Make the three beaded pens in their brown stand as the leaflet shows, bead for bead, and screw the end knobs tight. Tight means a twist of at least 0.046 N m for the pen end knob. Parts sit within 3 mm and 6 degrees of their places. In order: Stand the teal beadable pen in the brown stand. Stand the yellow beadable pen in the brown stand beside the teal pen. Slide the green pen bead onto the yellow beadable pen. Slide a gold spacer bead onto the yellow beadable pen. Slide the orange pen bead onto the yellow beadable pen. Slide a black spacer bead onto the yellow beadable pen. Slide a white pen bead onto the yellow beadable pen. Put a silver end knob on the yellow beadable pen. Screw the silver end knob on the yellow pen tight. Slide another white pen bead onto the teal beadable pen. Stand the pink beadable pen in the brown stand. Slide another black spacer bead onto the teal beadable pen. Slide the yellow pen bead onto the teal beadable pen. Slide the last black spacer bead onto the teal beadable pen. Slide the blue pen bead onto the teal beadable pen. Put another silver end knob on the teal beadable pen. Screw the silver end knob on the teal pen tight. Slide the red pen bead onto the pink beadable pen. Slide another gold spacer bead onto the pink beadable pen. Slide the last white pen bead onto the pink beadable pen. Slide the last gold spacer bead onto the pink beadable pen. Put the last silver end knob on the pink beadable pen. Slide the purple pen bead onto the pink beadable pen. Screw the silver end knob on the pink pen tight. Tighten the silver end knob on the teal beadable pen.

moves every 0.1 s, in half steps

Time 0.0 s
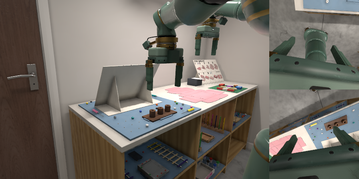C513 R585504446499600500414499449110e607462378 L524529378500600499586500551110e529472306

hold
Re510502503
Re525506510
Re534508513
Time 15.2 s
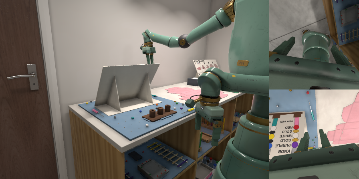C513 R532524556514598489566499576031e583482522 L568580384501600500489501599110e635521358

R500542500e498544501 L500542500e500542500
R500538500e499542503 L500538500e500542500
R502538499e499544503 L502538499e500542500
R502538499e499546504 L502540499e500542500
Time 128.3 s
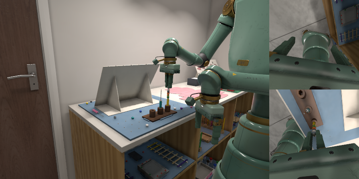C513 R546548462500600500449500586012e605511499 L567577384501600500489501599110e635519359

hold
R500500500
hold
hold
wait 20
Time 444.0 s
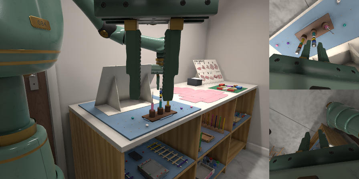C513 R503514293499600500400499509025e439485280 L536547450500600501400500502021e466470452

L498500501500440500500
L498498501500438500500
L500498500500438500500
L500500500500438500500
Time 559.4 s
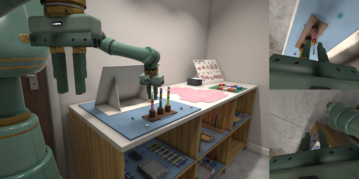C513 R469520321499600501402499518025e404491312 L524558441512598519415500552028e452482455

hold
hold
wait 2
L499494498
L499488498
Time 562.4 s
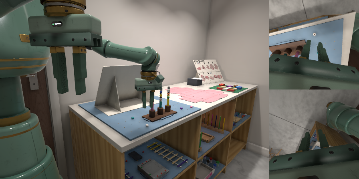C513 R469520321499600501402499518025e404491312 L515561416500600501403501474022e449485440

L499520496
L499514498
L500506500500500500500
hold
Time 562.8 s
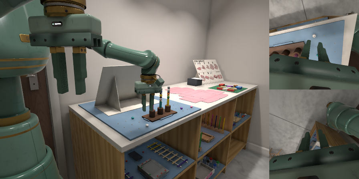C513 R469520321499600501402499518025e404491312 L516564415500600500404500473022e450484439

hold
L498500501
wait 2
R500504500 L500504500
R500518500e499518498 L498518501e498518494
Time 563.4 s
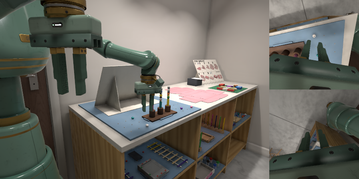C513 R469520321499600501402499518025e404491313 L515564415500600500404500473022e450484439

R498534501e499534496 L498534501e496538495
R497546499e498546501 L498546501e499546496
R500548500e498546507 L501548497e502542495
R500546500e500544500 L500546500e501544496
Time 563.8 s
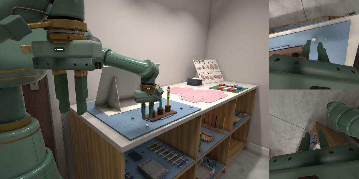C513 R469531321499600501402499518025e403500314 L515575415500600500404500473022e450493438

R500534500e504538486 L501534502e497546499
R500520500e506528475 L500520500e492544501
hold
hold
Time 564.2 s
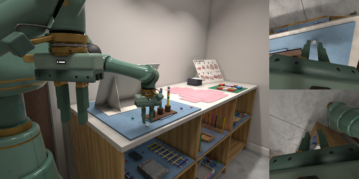C513 R469534321499600500402499518025e404506310 L516578415500600500404500473022e449501437

R498498501 L498498501
hold
hold
L500510500
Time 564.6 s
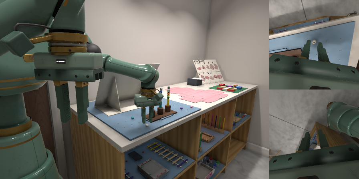C513 R469534321499600500402499518025e404505310 L515578415500600500404500473022e449500437

L498520501
L498524501
L501522502
L501514502
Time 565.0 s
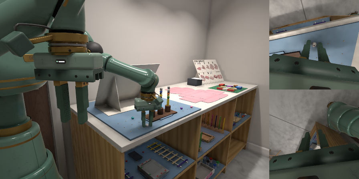C513 R469534321499600501402499518025e404505310 L515583416500600500404500473022e451499437

hold
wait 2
L500500500500500500497
hold
L499498498500500500497
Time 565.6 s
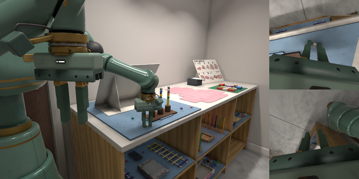C513 R469534321499600501402499518025e404505310 L515584416500600500404500473019e451498436

L497498499500500500497
hold
L500500500500500500497
hold
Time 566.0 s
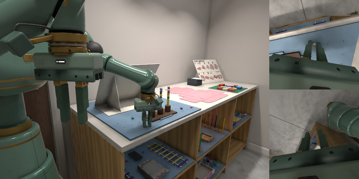C513 R469534321499600501402499518025e404505310 L515583415500600500404500473014e451498436

L500500500500500500497
hold
L498500501500500500497
L498500501500500500497
L500500500500500500497
L500500500500500500497
L500500500500500500497
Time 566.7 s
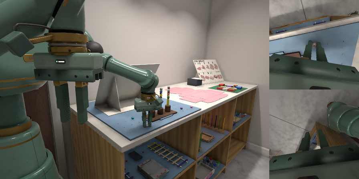C513 R469534321499600501402499518025e404505310 L515583415500600501404500473014e451498436

L500500500500500500497
L500500500500500500497
L498500501500500500497
L498500501500500500497
L500500500500500500497
L500500500500500500497
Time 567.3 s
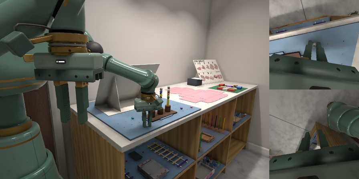C513 R469534321499600501402499518025e404505310 L515583415500600501404500473014e451498436

R500498500 L500498500
R500488500e499490503 L500486500500500500497e496492501
R500472500e498474505 L500470500499500498497e497474499
R500456500e499458504 L498456501499500498497e497458497
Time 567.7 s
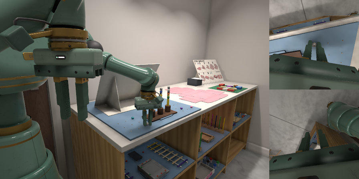C513 R469531321499600501402499518025e404503310 L516580415500600500404501473014e451496436

R498450501e499454504 L496452501500500500500e499452496
R498454501e498456507 L498454501501500502497e501452496
R498466501e496464514 L500464500501500502497e506452492
R500480500 L500480500500500500497e504470494
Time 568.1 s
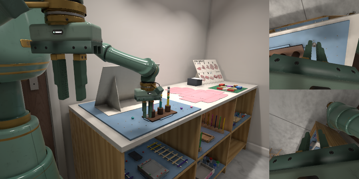C513 R469523321499600501402499518025e404493312 L515572416500600500404500473014e451486435

R500494500 L498494501500500500497
L498500501502500499497
hold
L500498500500500500497
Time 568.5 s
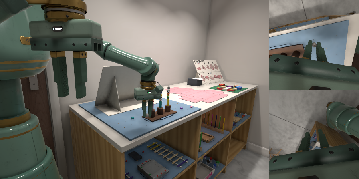C513 R469521321499600501402499518025e404493313 L515570415500600501404501473014e451485435

L500498500500500500497
L501492502
L501482504500500500497
L503466509
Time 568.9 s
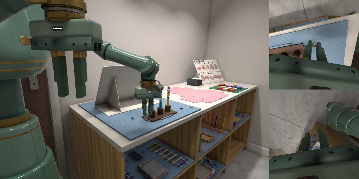C513 R469521321499600501402499518025e404493313 L515569416500600501404501473014e450485435

L505448515
L509432526
L510426535500500500497
L515430543500500500497
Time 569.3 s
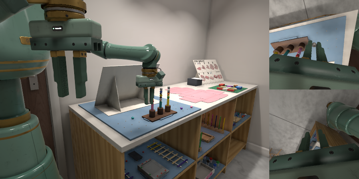C513 R469521321499600501402499518025e404493313 L517555421501600501404501473014e446488439

L518438551501500502497
L519450555501500502497
L519464555501500502497
L515478550
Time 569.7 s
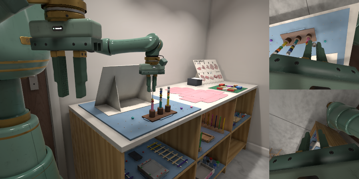C513 R469521321499600501402499518025e404493313 L521545432500600501404500473014e448487443

L513486544500500500497
L509496533500500500497
L507500525500500500497
L504502518500500500497
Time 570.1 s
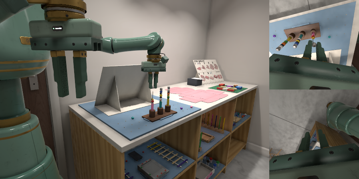C513 R469521321499600501402499518025e404493313 L524543440500600501404500473014e450486446

L501502510500500500497
L499500504500500500497
L499500503499500498497
L500500500500500500497
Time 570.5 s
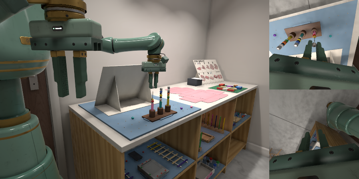C513 R469521321499600501402499518025e404493313 L524543441500600500404500473014e450486447

L500500500500500500497
L500498500500500500497
L498498501500500500497
L498498501500500500497
L498500501500500500497
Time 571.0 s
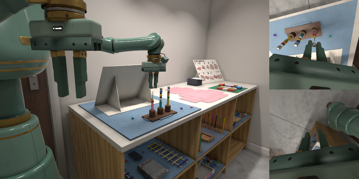C513 R469521321499600501402499518025e404493313 L524543441500600500404500473014e451486447

L500500500500500500497
L500500500500500500497
L500498500500500500497
L499502498500500500497
L499506498500500500497
L499508498500500500497
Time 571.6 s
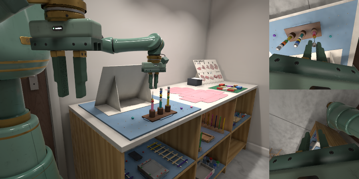C513 R469521321499600501402499518025e404493313 L524544441500600500404500473014e451486447

L499506498500500500497
L499506498500500500497
L499504498499500498497
L499502498499500498497
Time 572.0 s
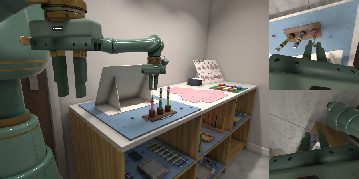C513 R469521321499600501402499518025e404493313 L524546441500600500404500473014e451486447

L498500501500500500497
L498500501500500500497
hold
L500500500500500500497
L500498500500500500497
L500498500500500500497
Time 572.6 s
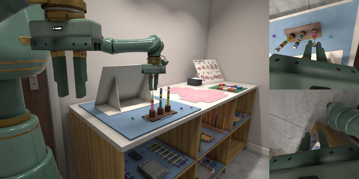C513 R469521321499600501402499518025e404493313 L524546441500600500404501473014e451486447

L497500499500500500497
L497500499500500500497
L498500501500500500497
L498500501500500500497
L498500501500500500497
L498500501500500500497
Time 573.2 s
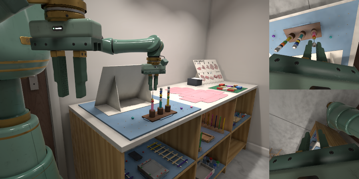C513 R469521321499600501402499518025e404493313 L524546441500600500404500473014e450486447

L498500501500500500497
L498502501500500500497
L498504501500500500497
L498504501500500500497
L500504500500500500497
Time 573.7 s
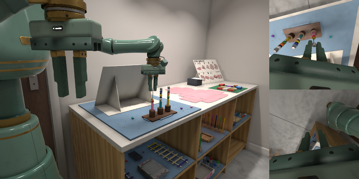C513 R469521321499600501402499518025e404493313 L523547441500600500404500473014e450486448

L499504498500500500497
L499506498500500500497
L500510500500500500497
L500510500500500500497
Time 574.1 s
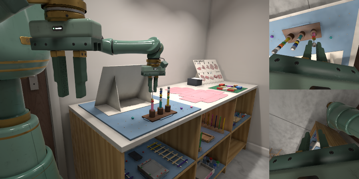C513 R469521321499600501402499518025e404493313 L524549441500600500404500473014e451486448

L500510500
L500510500500500500497
L500510500500500500497
L500510500500500500497
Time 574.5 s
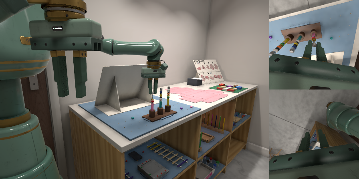C513 R469521321499600501402499518025e404493313 L524551441500600500404500473014e451485448

L500510500499500498497
L498508501499500498497
L498508501
L498510501500500500497
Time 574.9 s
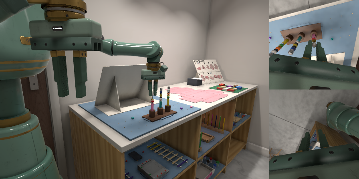C513 R469521321499600501402499518025e404493313 L524553441501600500404501473014e451485448

L500510500500500500497
L500510500500500500497
L498510501502500499497
L498506501
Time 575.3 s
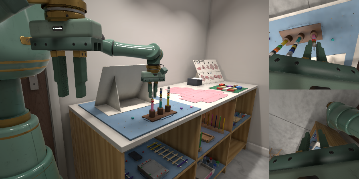C513 R469521321499600501402499518025e404493313 L524556441501600501404501473014e452485448

L497502499500500500497
hold
L500500500500500500497
L500500500500500500497
L500498500500500500512
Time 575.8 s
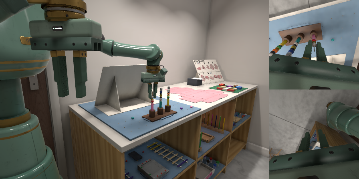C513 R469521321499600501402499518025e404493313 L523556441500600501404501473014e452485448

hold
hold
hold
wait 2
L498494501
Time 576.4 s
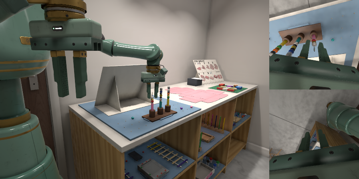C513 R469521321499600501402499518025e404493313 L523556441500600501404501473026e452485448

L498488501
L500480500
L500472500
L501464502
